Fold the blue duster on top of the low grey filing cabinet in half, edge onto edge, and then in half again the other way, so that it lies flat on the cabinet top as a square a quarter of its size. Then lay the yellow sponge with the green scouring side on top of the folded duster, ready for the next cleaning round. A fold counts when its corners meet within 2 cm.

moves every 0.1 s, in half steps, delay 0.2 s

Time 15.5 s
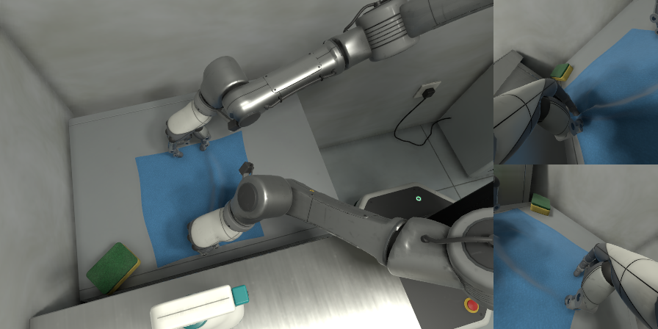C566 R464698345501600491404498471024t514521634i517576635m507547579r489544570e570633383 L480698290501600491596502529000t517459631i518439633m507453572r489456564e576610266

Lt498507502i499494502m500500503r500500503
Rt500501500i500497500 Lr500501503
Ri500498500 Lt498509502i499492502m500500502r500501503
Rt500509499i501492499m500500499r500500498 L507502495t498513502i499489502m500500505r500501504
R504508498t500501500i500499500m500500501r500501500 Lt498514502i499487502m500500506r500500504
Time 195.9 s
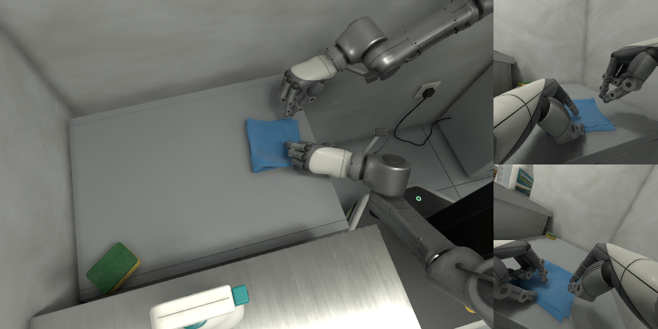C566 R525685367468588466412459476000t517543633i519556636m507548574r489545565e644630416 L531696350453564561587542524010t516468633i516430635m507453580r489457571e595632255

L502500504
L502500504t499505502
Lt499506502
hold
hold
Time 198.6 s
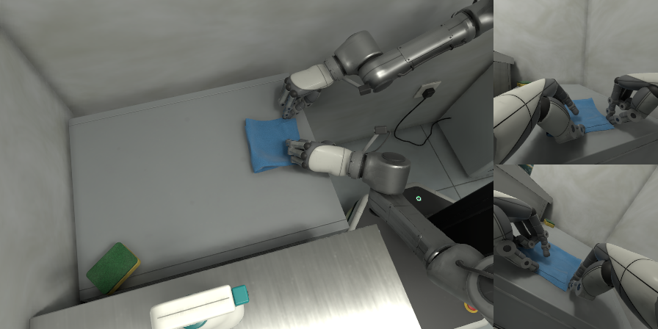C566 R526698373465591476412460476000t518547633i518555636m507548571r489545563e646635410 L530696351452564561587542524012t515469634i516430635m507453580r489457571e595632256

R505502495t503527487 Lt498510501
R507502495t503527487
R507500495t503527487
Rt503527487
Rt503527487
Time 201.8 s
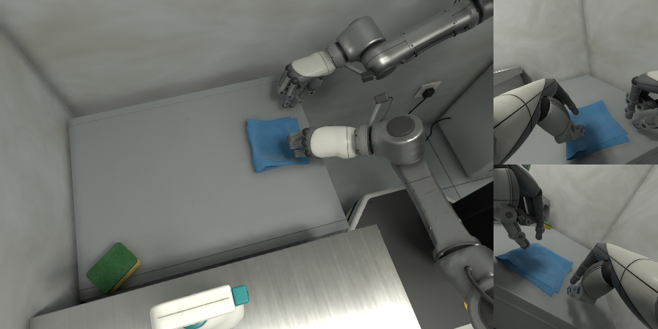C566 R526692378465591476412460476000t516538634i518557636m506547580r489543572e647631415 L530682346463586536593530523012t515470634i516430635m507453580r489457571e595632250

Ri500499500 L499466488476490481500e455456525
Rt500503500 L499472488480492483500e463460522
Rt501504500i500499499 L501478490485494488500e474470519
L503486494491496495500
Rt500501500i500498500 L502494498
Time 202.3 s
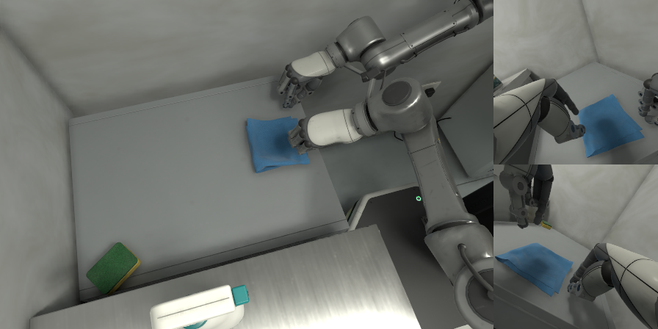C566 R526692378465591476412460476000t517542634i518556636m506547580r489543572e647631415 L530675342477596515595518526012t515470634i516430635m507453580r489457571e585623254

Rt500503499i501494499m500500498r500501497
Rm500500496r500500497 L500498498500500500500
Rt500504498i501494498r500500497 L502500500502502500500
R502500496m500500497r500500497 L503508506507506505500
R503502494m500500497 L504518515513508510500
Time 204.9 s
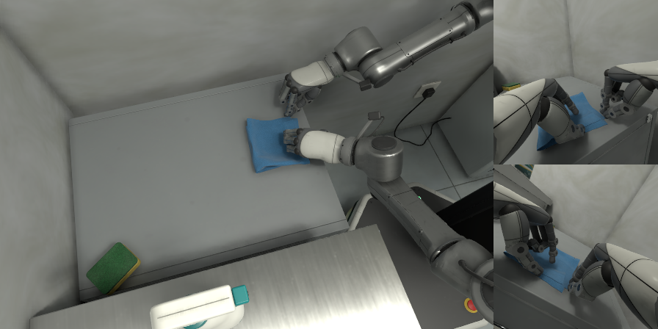C566 R526697375465590474412459476000t517543634i519553635m506547574r489544565e645633413 L530696357467578553594534508011t515469634i516430635m507453580r489457571e598634256

R502502498t503530486i506469483m501501497r500501498
Rt503529486m500501498r500501498
Rt503529486m500501498 Lt500502500e483488504
Rt503529486 Lt500502501e467476504
Rt503529486 Lt499503501e461468507
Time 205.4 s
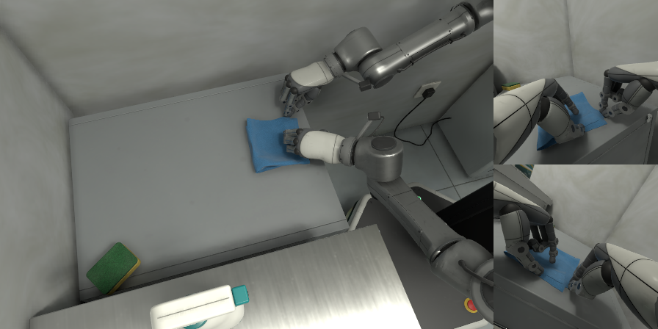C566 R526697375465590474412459476000t518545634i518555635m507548569r489546561e645633413 L530696357467578554594534508011t515468634i516430635m507453580r489457571e598634256

Rt503529486 L500500500e465468510
Rt503529486 L498502502t499504501
R504504500t503529486 L496502503t499504501
Rt503529486 L496502503498498500500t499505501
R504504498t503529486 L496502503
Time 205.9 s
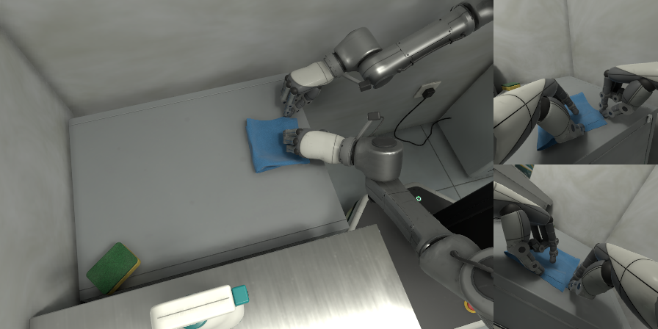C566 R526697375465590474412459476000t518545634i518555635m507549568r489546561e645633413 L530696357467578554594534508010t516468634i516430635m507453580r489457571e590627257

R504504498502502498500t503528486 L496504503
Rt503528486 L496504503t499505501
Rt503528486
Rt503528486 L498504502t499506501
Rt503528486
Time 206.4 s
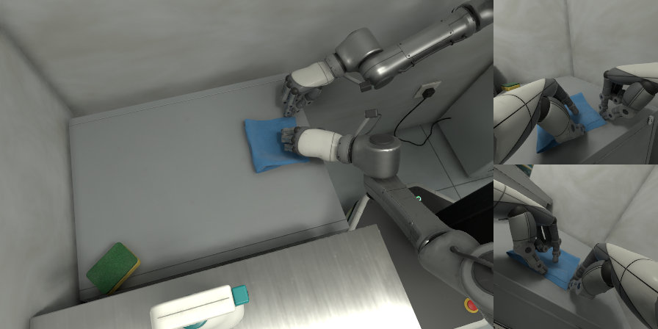C566 R527698375465590475412460476000t518546633i518555636m507549568r489546561e645633412 L528696358467578553594534509011t515468634i516430635m507453580r489457571e590627259

Rt503528486
R502504500t503528486 Lt499506501
R504506500500498500500t503528486 L500500502
Rt503528486 L500496504
R502502500t503527486 L502488504t499506501
R502500502t503527486 L504480500500498502500
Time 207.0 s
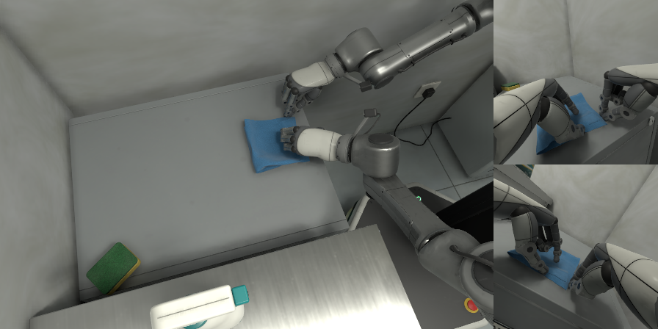C566 R527698375465590474412459476000t518547633i518556636m507549568r489546561e645633413 L528696358467578553594534509012t515470634i516430635m507453580r489457571e590627259

R502494504t503528486 L503466494494494499500t500499499e502506486
R501488506t503528487 L504454486486490496500t501496499e506508483
R501482508t503528486 L505444474481484492500t501496499
R501478510t503529486 L506436466478480485500
R501480510t503529486 L507438459476480483500t500498500
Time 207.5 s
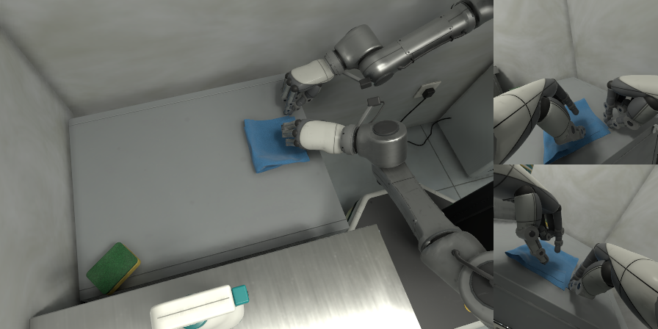C566 R526696376466590474412460475000t518545634i518555635m507549568r489546561e645632414 L528688356466583545594532512014t515472634i516430635m507453580r489457571e590628256

R499484508t503529486 L510446453476480483500e480484496
R500488504t505525488i505473486m500501499r500501499 L507460455474478481500e471472505
Rt503516493i503481492m500501497r500501498 L505472460476480481500e468466514
R502496500t502507496i502491496r500501498 L505486478485488488500e480476514
Rt500500499i500498499m500500499
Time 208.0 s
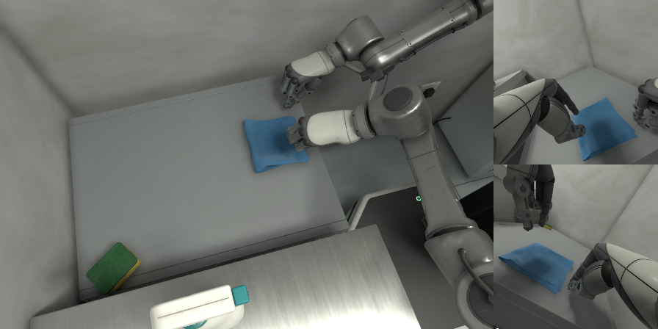C566 R526692378466590474412460475000t518545634i518555635m507549567r489547560e645629417 L530675345474594523595521523012t515469634i516430635m507453580r489457571e585624252

Rm500499503r500499502
Rt500501499i500498499m500498505r500498504 L502498498498500500500
Rm500499506r500498505
R500498498i500499500m500499504 L502496498
R495488495498500502500t499491502i499510503m500500504r500499503 L503488492e491492495
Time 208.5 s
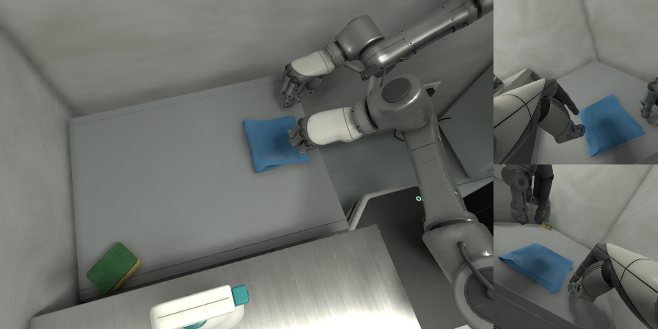C566 R526692379466590474412460475000t517542633i519555635m507548569r489546562e645629417 L530674342478596515595518526012t515469634i516430635m507453580r489457571e582621254

R487476490498502504500t495471502i497531503m500499506r500499505 L504478484498500500500e479480487
R476462485497504506500t493459500i498540501m499500507r500499507 L507466475496500498500e470470480
R466452480495504505500i499531499m499500506 L508456467495498495500e463460473
R458440477495506507500i500517498m500500502 L509444459495498495500e451442468
R451432472493508507500i499513497m500500501 L508434453493500495500e448430462
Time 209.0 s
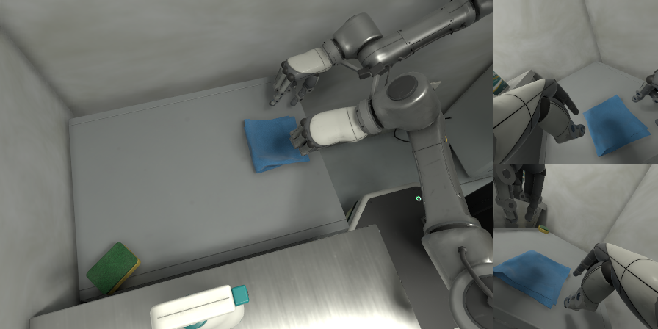C566 R522686376463589473413457478041t512510635i516586639m507547578r489544570e645631416 L531668338479597514595517526012t515469634i516430635m507453580r489457571e578617251

R448432466491510505500t500499500 L510430449493500493500e460440461
R446434459490514503500i500509497 L510428449493498493500e474456463
R447436453490516499500i500507498 L510428449493498493500e480466463
R446440449491518495500 L510428449491498493500e484470466
R446444447489520493500i500505498 L510430449491500493500e482462464
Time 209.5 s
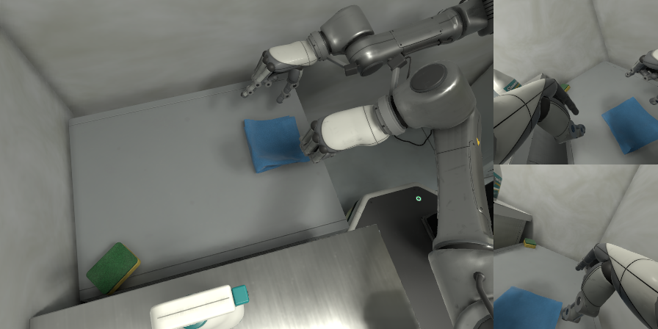C566 R509671368457585470413452488056t510500634i516598638m507547580r489544571e637639406 L533653326483598509595514526012t515469634i516430635m507453580r489457571e568603240

R446444447487520490500i500505498 L510428449493500493500e470430464
R446444447487520490500t500501500i500505498 L510428449493498493500e460394465
R444446445487520490500i500505498 L510428449493498493500e462376465
R444448443487520488500i500504498 L509428445493498493500e470366462
R447450441483516488500i500504498e410498443 L505430442493498493500e481358459
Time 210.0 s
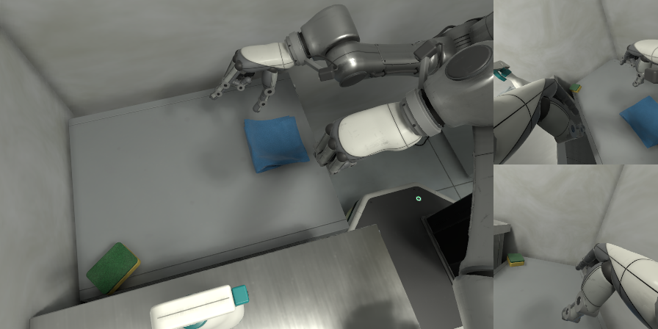C566 R492654353459585467409460512056t510501634i516599638m507547580r489544571e619649385 L536632311489599502596510526012t515469634i516430635m507453580r489457571e561586229

R450456444482512486500i500504498e412488475 L501432440495500493500e493362455
R454464448480508485500i500504498e418484476 L497434439497500494500e507394444
R458468449478504485500i500504498 L495436437499500494500e518434434
R460472449478502485500i500504497 L492440433501500494500e525450426
R462474449478502485500e435476486 L490442430501498494500
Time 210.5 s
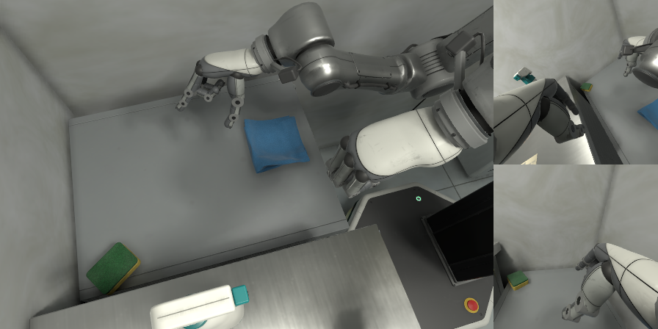C566 R479644339465584458407475528055t511501634i517598638m507547580r489544571e597649371 L536616296493600498596507526012t515469634i516430635m507453580r489457571e557553217

R462474451475502487500i500501498e438474497 L490442432500498496500
R461476455475504487500e442476481 L491444439500500496500
R463476455477504487500e446476465 L491446441500500496500
R469478458481502488500e452478464 L495452445
R474482465485500490500 L496460453500500498500
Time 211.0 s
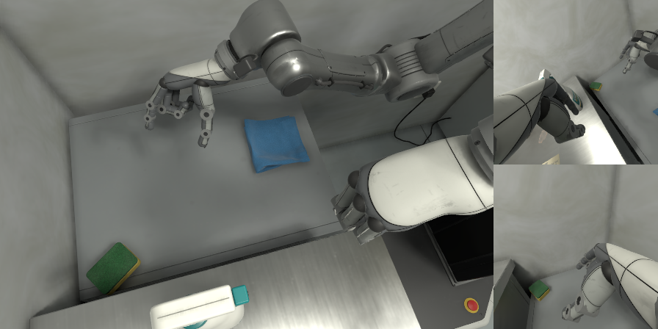C566 R466637323476575439406497534056t511501634i517601636m506547580r489544571e580643365 L533599277498600499596502526012t515469634i516430635m507453580r489457571e566540197

R483486476487502492500e471484486 L498470468
R488490484491502495500e480488500 L498480480500500498500
R495494493e488492503 L501490490
L502496498
hold
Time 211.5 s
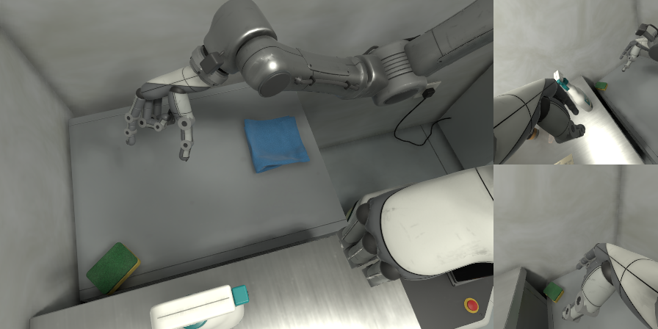C566 R461633315481569430407509534056t511501634i517601636m506547580r489544571e571639360 L532591267500600500596500526012t515469634i516430635m507453580r489457571e573534187

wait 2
R502504500e496506500 L502506500e500510500
R502516500e496518500 L502516500e500522500
R502528498e496530498 L502530500e500534500
R502540498e498538498 L502540498e500544500
R502550500e500542498 L502550498e498552500
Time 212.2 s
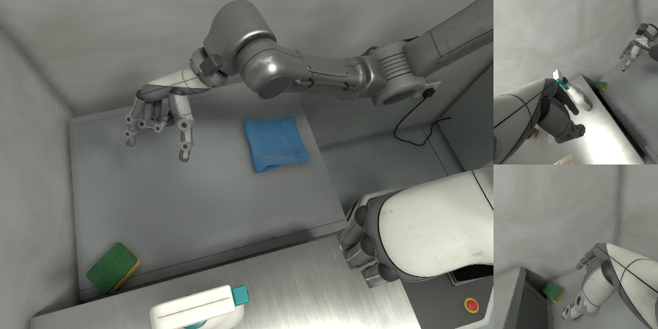C566 R461635316481569430407509535056t511501634i517601636m506547580r489544571e571641360 L532593267500600500596500526012t515469634i516430635m507453580r489457571e574536186

R502548500e500542498 L502550500e498552500
R502540500e498540498 L504542500e498546500
R502538500e496538498 L504538500e500542500
R502538500e496538500 L502538500e500542500
R502538498e496540500 L502540500e500544500
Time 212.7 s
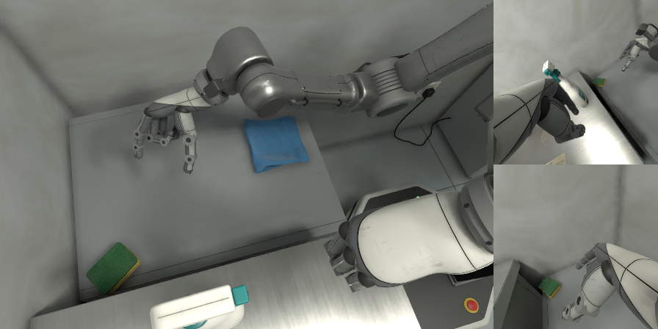C566 R460648316481569430407509534056t511501634i517601636m506547580r489544571e571652360 L532606267500600500596500526012t515469634i516430635m507453580r489457571e573548186

R502538498e496540500 L502538498e500544500
R502538500e498540498 L502540498e500544498
R502536500e496538498 L504538500e500542500
R502538500e498540498 L504540500e500544500
R502538500e496540500 L502538500e500544500
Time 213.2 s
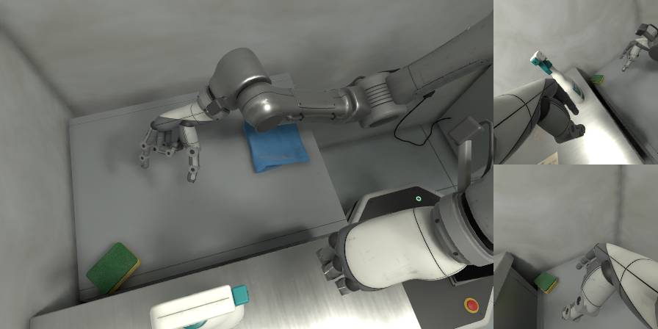C566 R460659316481569430407509535056t511501634i517601636m506547580r489544571e571663360 L532617267500600500596500526012t515469634i516430635m507453580r489457571e573559186

R502538500e496540500 L502538498e500542500
R502530498e494538499 L502530498e502538500
R502518498e492528499 L502520500e502528500
hold
hold
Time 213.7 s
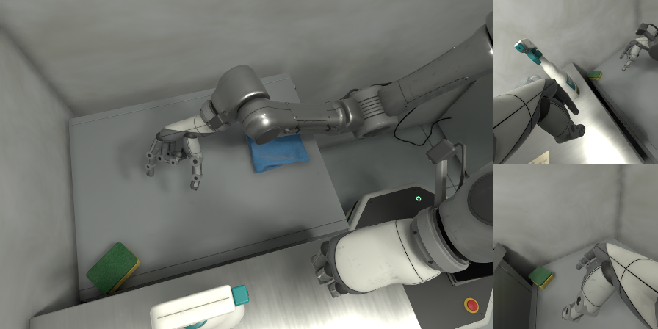C566 R460670315481569430407509535056t511501634i517601636m506547580r489544571e571674360 L532628267500600500596500526012t515469634i516430635m507453580r489457571e574570186

R504498500
hold
R502500500
R498500498t500498500i500502500
R492502485t499496500i499504500
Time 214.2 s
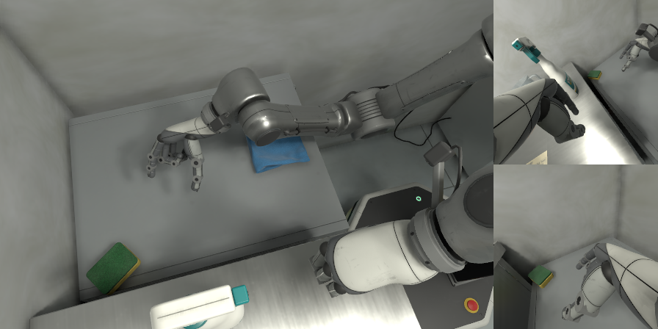C566 R461670315481569430407509535056t511501634i517601636m506547580r489544571e571676360 L532629267500600500596500526012t515469634i516430635m507453580r489457571e574571186

R481508470i500503500
R468514452502498502500e471480492
R459516439e463474490
R455518436e464474467
R454518434500500502500e459470469
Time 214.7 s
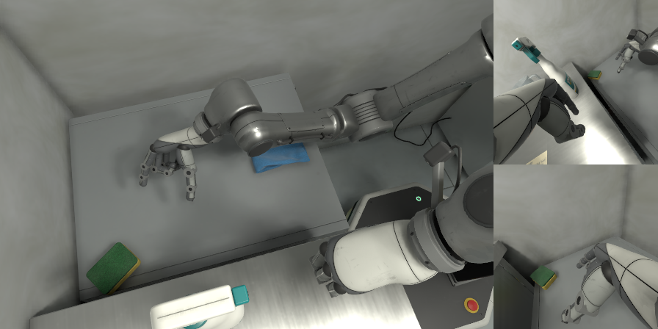C566 R456672309481569430406508534062t510497634i516604636m506547580r489544571e567674358 L532629267500600500596500526012t515469634i516430635m507453580r489457571e574571187

R454522434e457466475 L504498498
R453526438e460464467
R455528440e459460469
R460528445e462460467
R469522460e472468466
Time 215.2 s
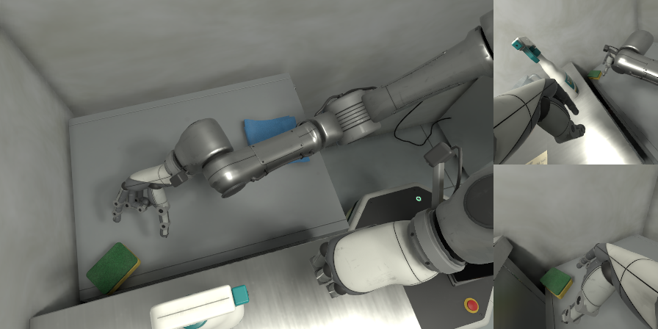C566 R443679291481569430406508533062t510497634i516604636m506547580r489544571e556665350 L532629267500600500596500526012t515469634i516430635m507453580r489457571e574571186

R479514473e479474475
R492506487e487484488
Re495492495
hold
hold
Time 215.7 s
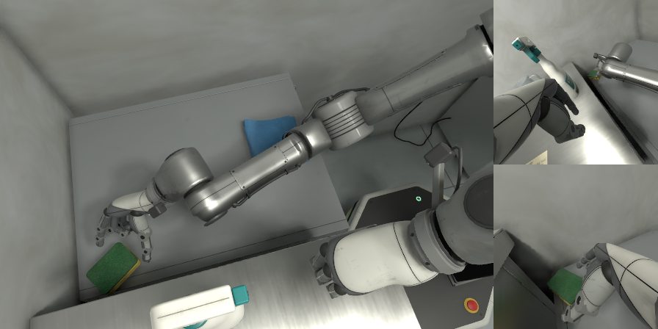C566 R435685281481569430406507533062t510497634i517604636m506547580r489544571e550658345 L532629267500600500596500526012t515469634i516430635m507453580r489457571e574571186

R497508494
R490518487
R488524482
R486526482
R486526482
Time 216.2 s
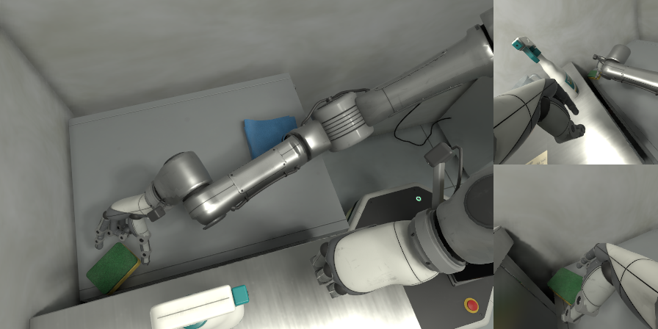C566 R434687280481569430406507533062t510497634i517604636m506547580r489544571e549657343 L532629267500600500596500526012t515469634i516430635m507453580r489457571e574571186

R486526480500502502500t501502500i500499500
R488524482t500503500i500498500
R492518487t500507501i500494501m500500499r500500499
R497510494t500501500i500499500m500500501r500499500
Rt500504500i500497500m500500501
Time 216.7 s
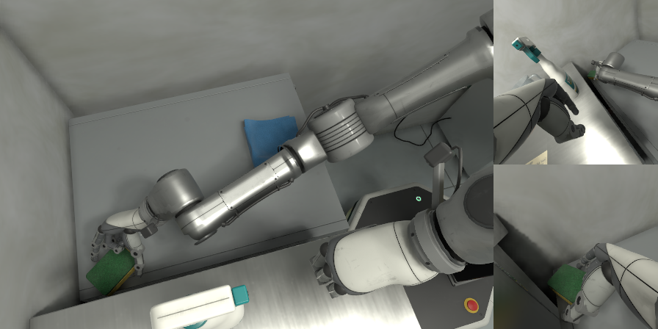C566 R429695275480569430406507534060t510499634i517603636m506547580r489544571e546651334 L532629267500600500596500526012t515469634i516430635m507453580r489457571e574571186

Rt500498499i500502499r500500501
Rt500503500i500499500
Rt500508500i500493500m500500498r500501498
R504498498t501503500i500497500m500500501r501500500
R504498498500500500500t500501500i500501500r500500501
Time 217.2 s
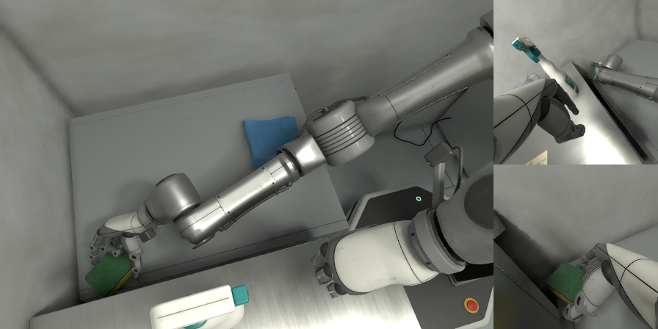C566 R428696274480569431406507534054t511503634i517600636m507547579r489544571e545649332 L532629267500600500596500526012t515469634i516430635m507453580r489457571e574571186

Rt500506500i500496500m500500501r500500501
Rt500501500i499499500m500500501r500500501
Rt500501500i499497500
Rt500503500i500498500
Rt501509500i501493500m500500498r500500498
Rt500501500i500500499m500500501r499500500
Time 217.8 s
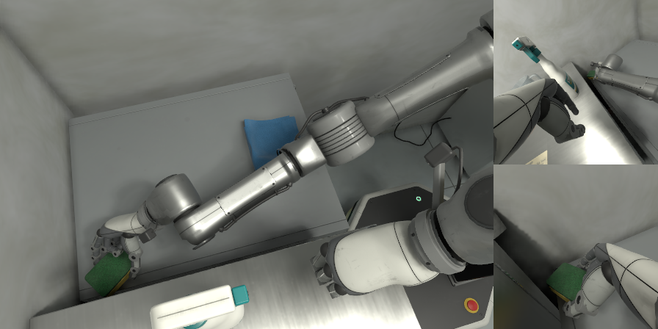C566 R428696274480570431406506534046t512508634i516594636m507547579r489544571e545649332 L532629267500600500596500526012t515469634i516430635m507453580r489457571e574571186

Rt500502500i500498500
Rt500507500i500493500m500500499r500500499
Rt501511500i501490500m500500497r501500497
Rt501513499i501488499m500500497
Rt501513499i501489499m500500497r500500497
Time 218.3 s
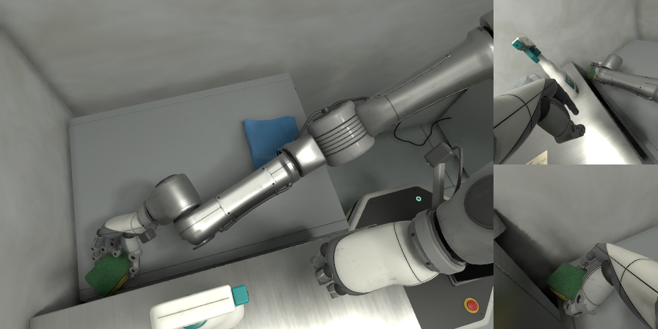C566 R428696274480570431406507534040t512512634i516590636m507547578r489544570e545649332 L532629267500600500596500526012t515469634i516430635m507453580r489457571e574571186

Rt501513499i501489499m500500497r500500497
Rt501512499i501490499m500500497r500500497
Rt501512499i501489499m500500497r500501497
Rt501512498m500500497r500501497
Rt501513498i501489498m500500497r500501497
Rt501512498i500490498m500500497
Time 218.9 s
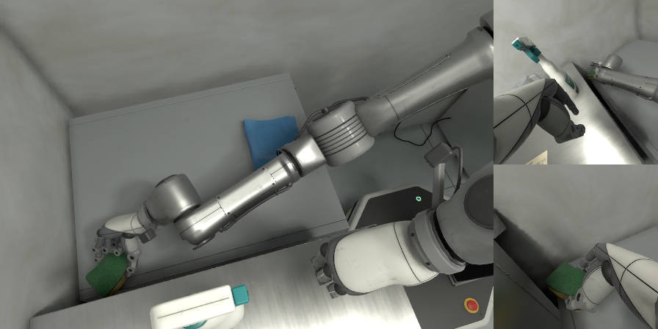C566 R428696274480569431406507534028t514520634i517581635m507547572r489544564e545649332 L532629267500600500596500526012t515469634i516430635m507453580r489457571e574571186

Rt501508499i500493499m500501497r500501498
Rt500506500i500496500
Rt500504500i500497500m500500501r500501501
Rt500504500i500497500m500499503r500500503
Ri500497500m500499504r500499504
Rt500504500i500497500m500499504r500498504
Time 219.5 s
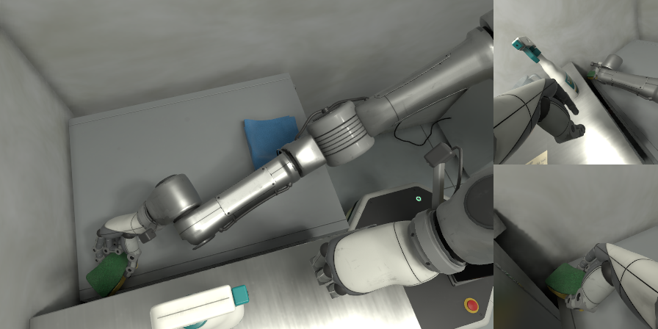C566 R428696274480569431406507534029t514520634i516581635m507548569r489546561e545649332 L532629267500600500596500526012t515469634i516430635m507453580r489457571e574571186

Ri500497499m500500504r500499504
Rm500500504r500499503
Rr500500503
Rt501509499i501493500r500500501
R504494502t501513498i501488499m500500499r500500498
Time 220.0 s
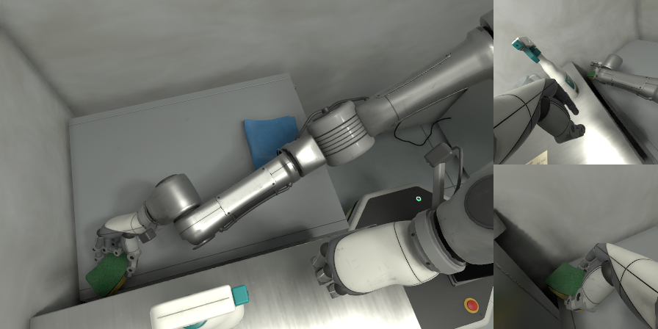C566 R428696274480569431406507534032t513517635i516584635m507547575r489544567e545649332 L532629267500600500596500526012t515469634i516430635m507453580r489457571e574571186

R507478505t501515498i501487499m500500497
R515462512t501512498r500500497
R531448528t501508499i501493499m500500497r500501497
R545440544498498500500t501506499i501495499m500500497
R558446557t500505499i500496499m500500499e531548576
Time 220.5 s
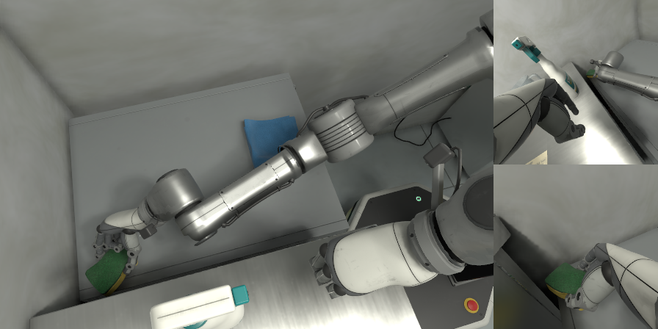C566 R430691276480570431406507534025t514522634i516580636m507547573r489544565e546652335 L532629267500600500596500526012t515469634i516430635m507453580r489457571e574571186

R565454564t500504499i500496499m500500501r500500501
R569462567500500500500i500496500m500500503r500499502
R571470567500504500500t501504500i501496500m500500503r500499503
R575482565500508498500i501496500m500500503r500499503
R579492566500512498500r500500503
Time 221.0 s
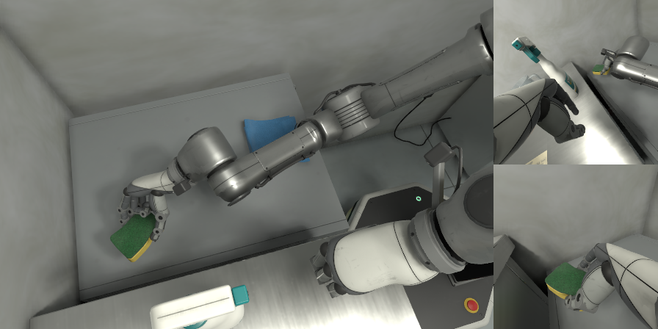C566 R447678292478569431407506535030t513519634i516583636m506547574r489544565e557666354 L532629267500600500596500526012t515469634i516430635m507453580r489457571e574571186

R581498566500516500500i500494499m500500502e570542539
R581502564500520500500t501507499m500500501e573540533
R581504564500520498500t501508499i500493499m500500499r500500499
R581504564500518498500t501508499i501492499
R581504564500518500500t501509499i501491499m500500498r500500498
